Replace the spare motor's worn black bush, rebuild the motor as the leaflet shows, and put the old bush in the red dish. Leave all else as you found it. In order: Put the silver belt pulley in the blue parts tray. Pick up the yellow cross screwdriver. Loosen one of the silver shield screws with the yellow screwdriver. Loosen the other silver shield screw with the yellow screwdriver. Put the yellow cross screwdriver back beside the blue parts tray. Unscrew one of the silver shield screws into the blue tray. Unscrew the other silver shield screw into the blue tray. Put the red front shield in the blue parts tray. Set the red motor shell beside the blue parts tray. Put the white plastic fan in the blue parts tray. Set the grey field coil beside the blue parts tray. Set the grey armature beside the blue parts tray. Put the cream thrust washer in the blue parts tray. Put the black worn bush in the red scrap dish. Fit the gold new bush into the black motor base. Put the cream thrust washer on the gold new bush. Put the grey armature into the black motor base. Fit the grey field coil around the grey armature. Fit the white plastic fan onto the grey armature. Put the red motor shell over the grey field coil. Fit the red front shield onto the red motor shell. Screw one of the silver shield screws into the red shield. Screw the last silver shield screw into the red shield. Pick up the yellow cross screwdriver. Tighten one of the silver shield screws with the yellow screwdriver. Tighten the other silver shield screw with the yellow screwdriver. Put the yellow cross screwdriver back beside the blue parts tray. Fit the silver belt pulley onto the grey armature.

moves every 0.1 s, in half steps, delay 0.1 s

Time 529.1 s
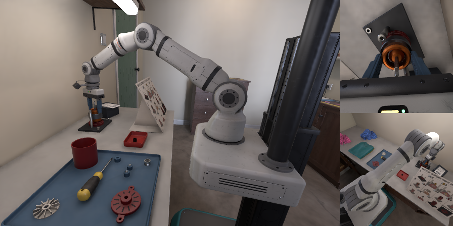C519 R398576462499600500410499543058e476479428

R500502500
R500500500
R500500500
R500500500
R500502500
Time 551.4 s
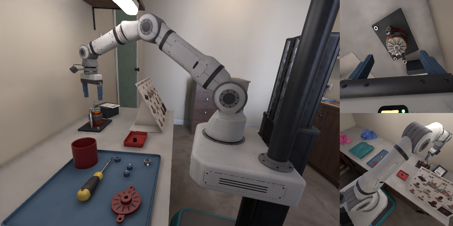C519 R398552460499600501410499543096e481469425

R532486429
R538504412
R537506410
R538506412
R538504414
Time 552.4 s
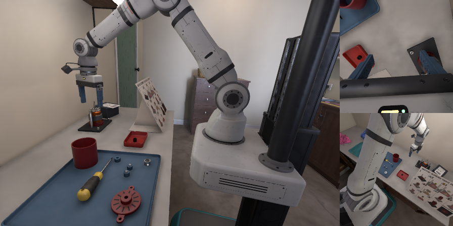C519 R416553417499600501410499543096e496448403

R527512410
R525516410
R523516409
R521516409
R521514411
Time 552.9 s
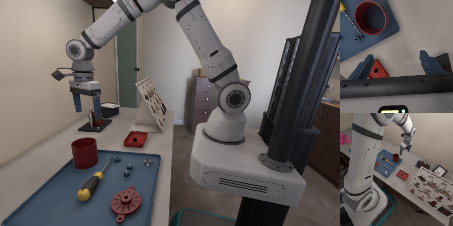C519 R422557394499600501410499543096e499445393

R520514417
R518514428
R515520445
R511530459
R506540475
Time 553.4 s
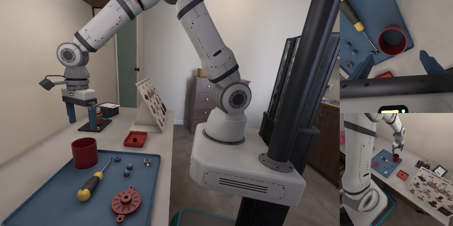C519 R427562377499600501410499543096e499446386

R502544487
R501542496
R502538500
R502530500
R500522502
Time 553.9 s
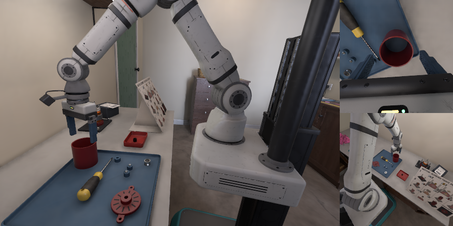C519 R427572376500600501410499543096e495450385

R500512500
hold
hold
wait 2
R500504502
R500508502
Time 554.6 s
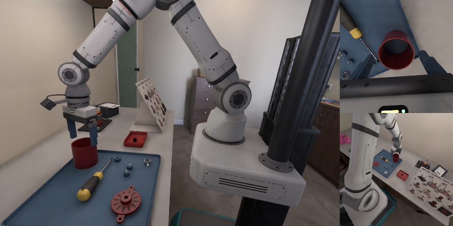C519 R427574376499600500410499543096e494450384

R500512502
R500512500
R500512500
R500512500
R500512500
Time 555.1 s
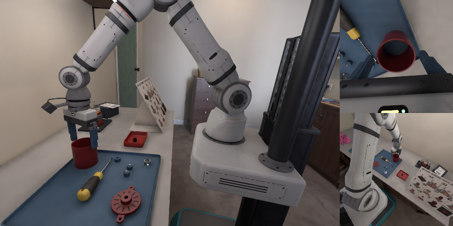C519 R427577376500600500410499543096e492452384

R500512500
R500512500
R500512500
R500512500
R500512500
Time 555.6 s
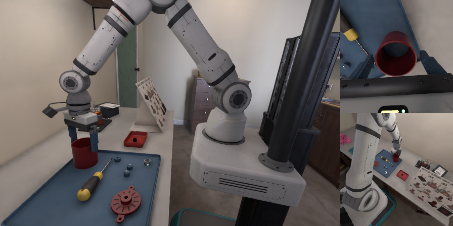C519 R427580376500600500410499543096e490453384

R502512502
R502512502
R500512500
R498508500
R500504500
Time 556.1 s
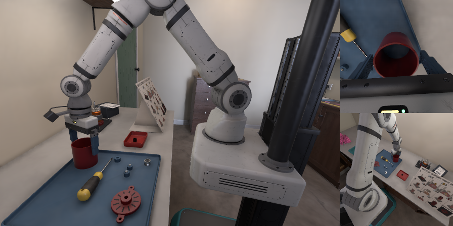C519 R427583376500600500410499543096e489455384

hold
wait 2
R500500500500500500460
R500498500500500500460
R500500500500500500460
R500500500500500500460
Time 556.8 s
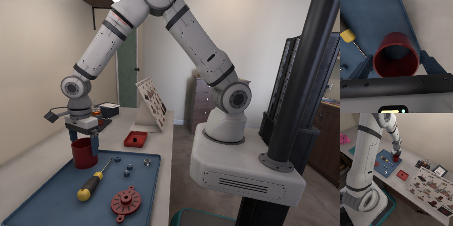C519 R427583376500600500410499543088e489455384

R500500500500500500460
R500500500500500500490
R500500500500500500490
R500500500500500500490
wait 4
R498488500
R498474500
R500460500
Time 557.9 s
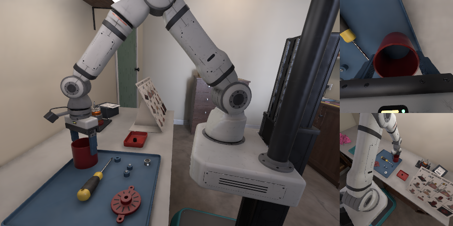C519 R427582376500600500410499543079e490454384

R504452499
R502448498
R500442498
R500434500
R499426504
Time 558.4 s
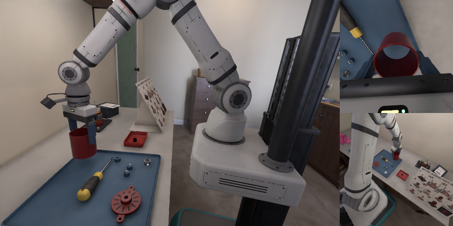C519 R427569376499600500410499543079e497448385

R492424524
R484430545
R477446567
R473458578
R472466582
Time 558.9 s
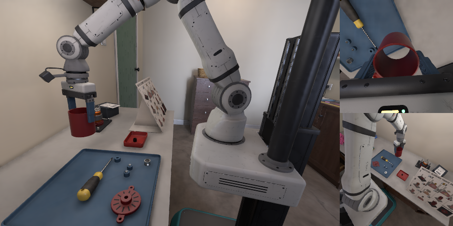C519 R423553386500600500410500543079e502444391

R472468582
R472468582
R470468584
R468470587
R468476587
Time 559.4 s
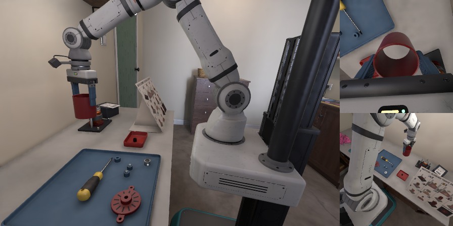C519 R416545407500600500410500543079e499446400

R470482586
R473486588
R471490592
R472492594
R471492592
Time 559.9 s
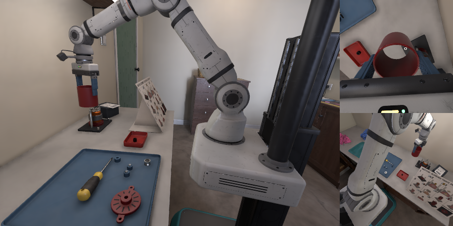C519 R408541430500600500410500543079e493452410

R471492588
R472494586
R476498581
R480498572
R484498560
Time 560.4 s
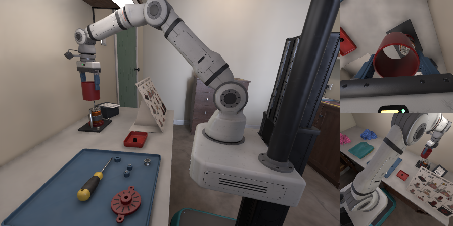C519 R401540452500600500410500543079e486462420

R486504545
R488514535
R492524524
R496528515
R501530508
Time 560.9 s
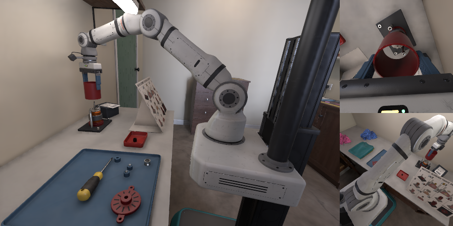C519 R398544462500600500410500543079e482469425

R500532502
R500534500
R500534498
R502528498
R502520498
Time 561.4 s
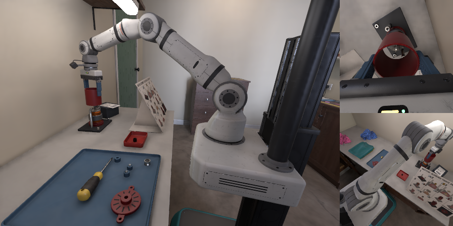C519 R398553462500600500410500543079e481471426

hold
R500502500
hold
hold
R500500500
R500504502
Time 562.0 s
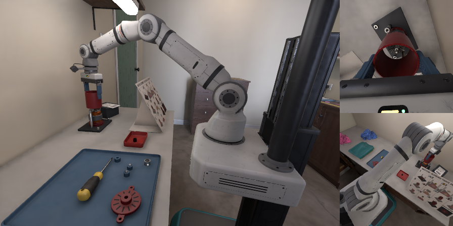C519 R398555462500600500410499543079e480471426

R502508502
R502510502
R502510500
R500510500
R500510500
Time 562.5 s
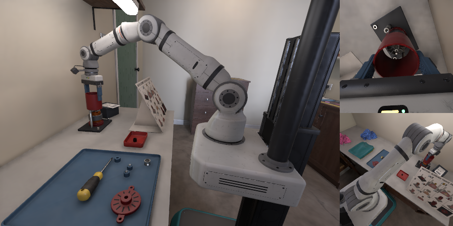C519 R398558462500600500410499543079e480472426

R500510500
R500510500
R500510500
R500510500
R502510500
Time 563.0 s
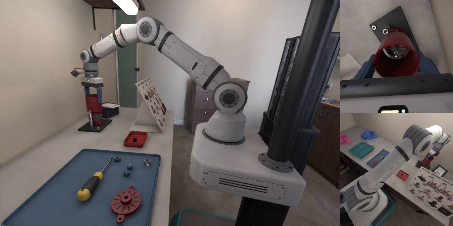C519 R398561462500600500410499543079e479473427

R502510500
R502510500
R500510498
R500510498
R500508500
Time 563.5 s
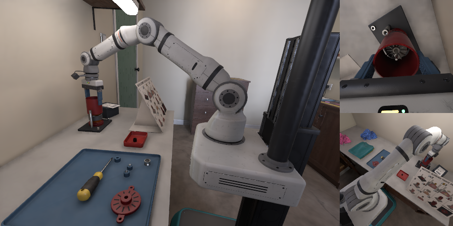C519 R398564462500600500410500543079e479474427

R500508502
R500508502
R500508500
R500506498
R502506498
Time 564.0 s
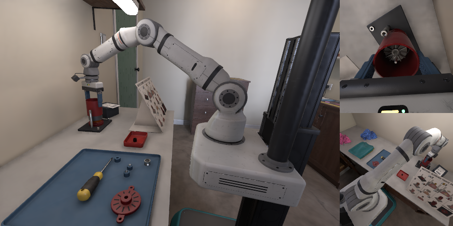C519 R398567462500600500410499543079e478475427

R502506500
R502504500
R500504500
R500504500
R500506500
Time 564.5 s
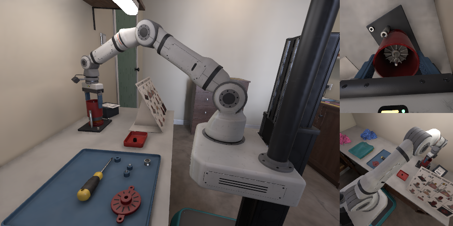C519 R398568462500600500410500543079e478476427

R500506500
R500508500
R500508500
R502510500
R502510500
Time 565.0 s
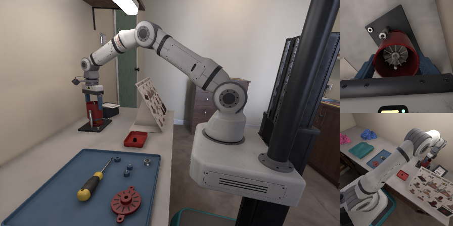C519 R398571462500600501410499543079e477477427

R502510500
R502510500
R502510500
R502510500
R500508500
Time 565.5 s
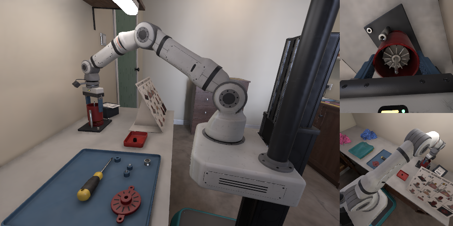C519 R398574462500600500410499543079e477478428

R500506502
R500504502
R502504500
R502504500
R500504500
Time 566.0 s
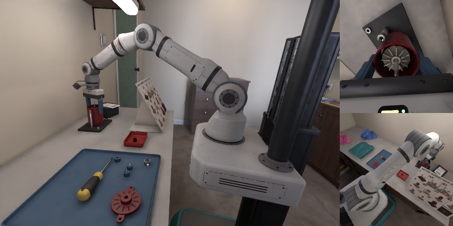C519 R398576462500600500410499543079e476479428

R500502500
R500502498
R500502498
R500504500
R500506500
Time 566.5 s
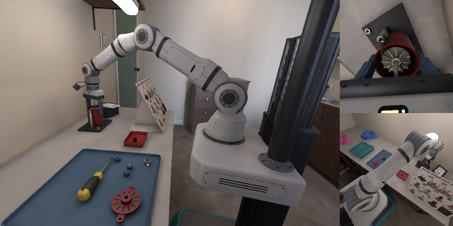C519 R398577462500600501410499543079e476480428

R500504500
R500502500
R500504500
R500506500
R500508500
R500498500
hold
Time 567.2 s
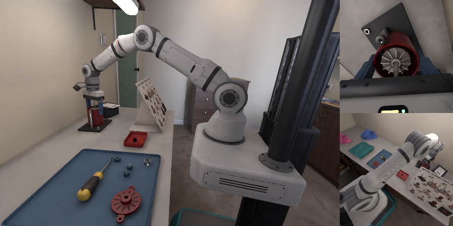C519 R398578462500600500410499543079e476480428

hold
hold
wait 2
R500500500500500500515
hold
hold
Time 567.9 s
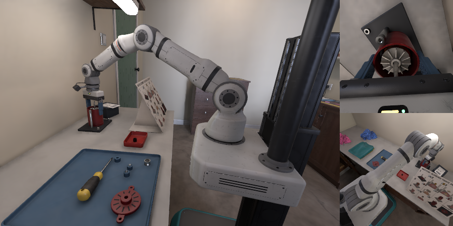C519 R398578462500600500410499543085e476480428

hold
R502500500
hold
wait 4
R500486500
R500472500
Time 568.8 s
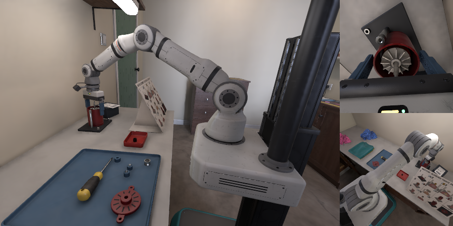C519 R398578462500600500410500543094e476480428

R500456500
R502446500
R502442500
R502438500
R500434498
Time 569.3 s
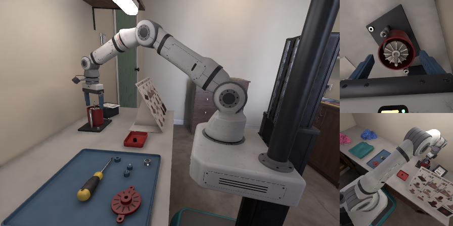C519 R398566462499600501410499543094e479474427

R501428494
R508432478
R519442460
R530470438
R537496421
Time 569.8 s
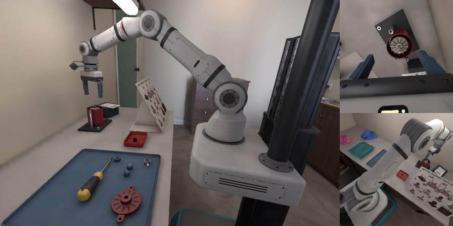C519 R400550457499600501410499543094e485464422

R540514412
R540514412
R542514412
R542514412
R539512410
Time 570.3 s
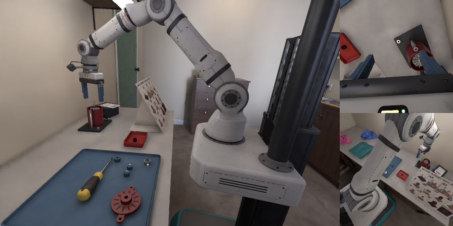C519 R411553435499600501410499543094e492453410

R540510412
R540510412
R542512414
R542514416
R545514417
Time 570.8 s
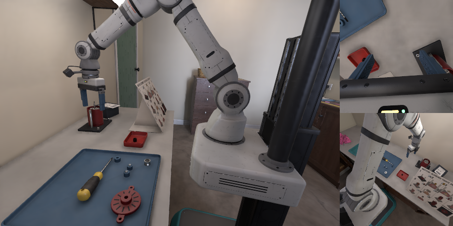C519 R421556413499600501410499543094e499446400

R548512416
R553512418
R555514417
R555514419
R555514419
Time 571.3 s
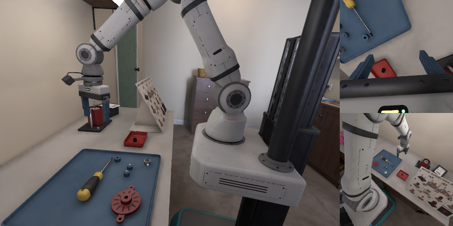C519 R434560392499600501410499543094e506441391

R555514421
R557514421
R557514421
R557512421
R555512421
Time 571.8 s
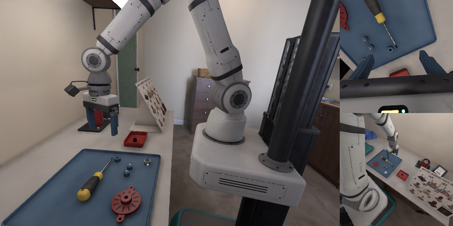C519 R448563371499600501410499543094e513438383

R556512423
R556512423
R555512421
R553512422
R552512424
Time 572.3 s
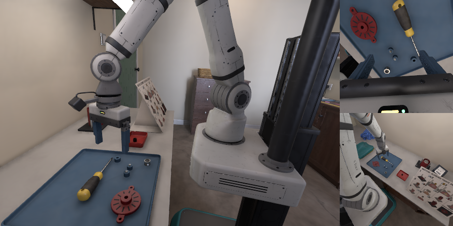C519 R462566352499600501410499543094e518437375

R549512431
R542514440
R538518451
R528530465
R518540475
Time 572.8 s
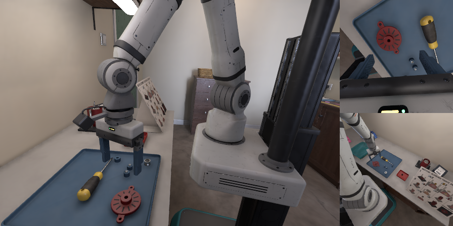C519 R473570336499600501410499543094e520438367

R510546486
R505548493
R502546498
R500542498
R500532500
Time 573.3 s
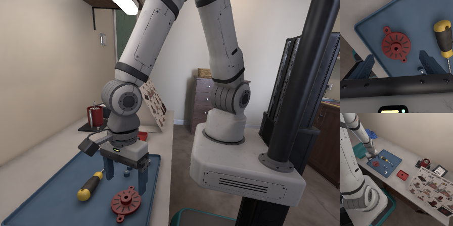C519 R475582333500600501410499543094e513444361

R500520500
R500510500
hold
hold
hold
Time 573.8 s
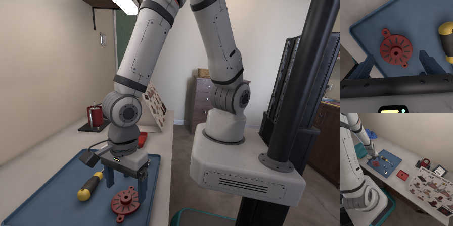C519 R475586333500600500410499543094e511445359

R500502502500500500460
R500506502500500500460
R502510502500500500460
R502512502500500500460
R502512500500500500468
R500512500
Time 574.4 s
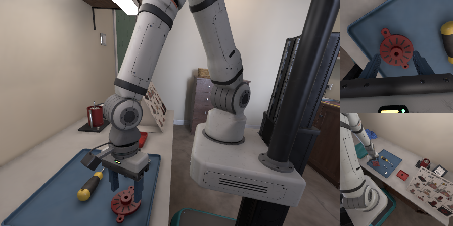C519 R476589334500600501410499543058e510446358

R500512500
R500512502
R500512502
R500512500
R500510498
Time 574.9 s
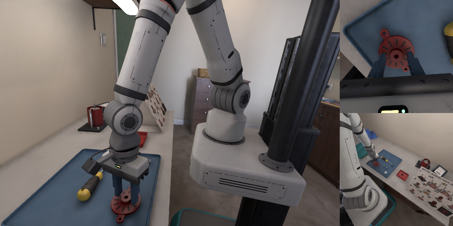C519 R476592334500600501410500543044e508448357

R500506498
hold
hold
R500500500500500500460
R500500500500500500460
R500500500500500500460
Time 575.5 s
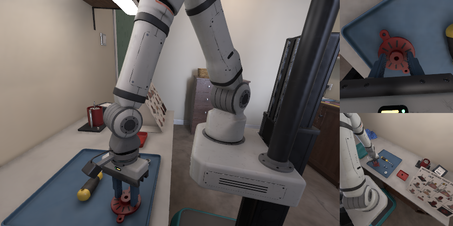C519 R476593333500600500410499543033e507449356

R500500502500500500466
hold
hold
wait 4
R502488500
R502474500
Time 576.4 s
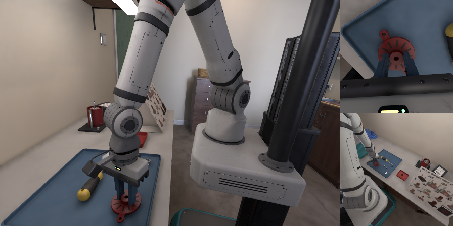C519 R476593334500600501410499543029e507449357

R500460500
R500452500
R498444500
R496438503
R487434518
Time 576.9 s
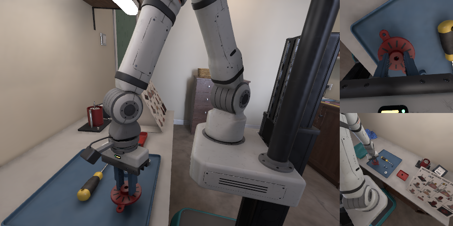C519 R476581334500600500410499543029e515442363

R474436537
R459452558
R449468570
R446478576
R445478579
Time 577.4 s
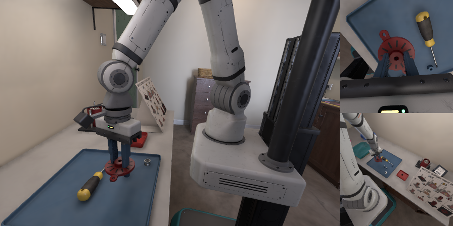C519 R467569346500600500410500543029e518437374

R447480578
R444480577
R447480578
R447480578
R449480578
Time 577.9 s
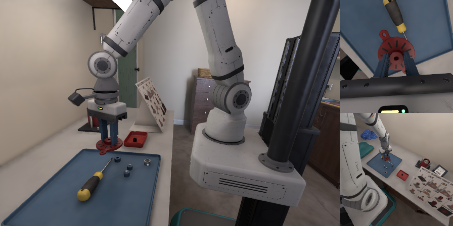C519 R453564366500600500410500543029e514437383

R449480578
R447478578
R447476578
R447476578
R447478578
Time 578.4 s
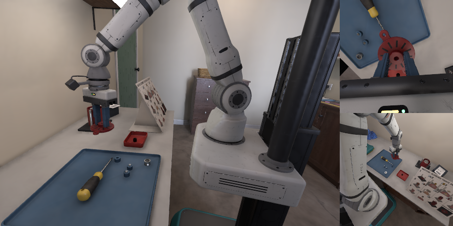C519 R439558386500600500410500543029e509439391

R447476578
R445474579
R445476581
R445480581
R449484582
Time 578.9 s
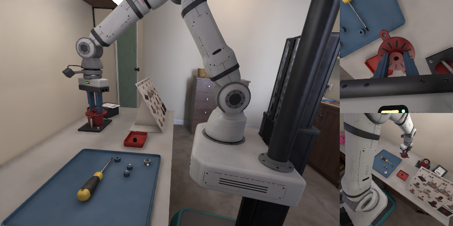C519 R425553406500600500410500543029e502444399

R452484584
R456486585
R458490586
R458492586
R458492586
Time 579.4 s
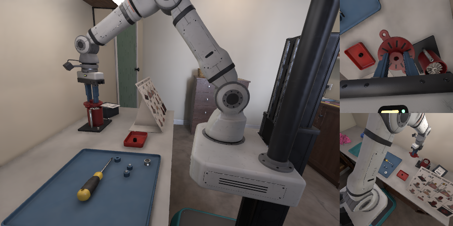C519 R414550427500600500410500543029e494451409

R458494588
R460494588
R464492583
R467492577
R471494566
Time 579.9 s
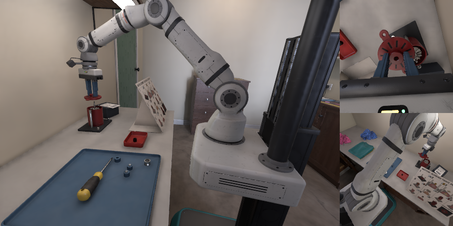C519 R403548449500600500410500543029e486462420

R473496557
R479502544
R485512533
R491524518
R497530507
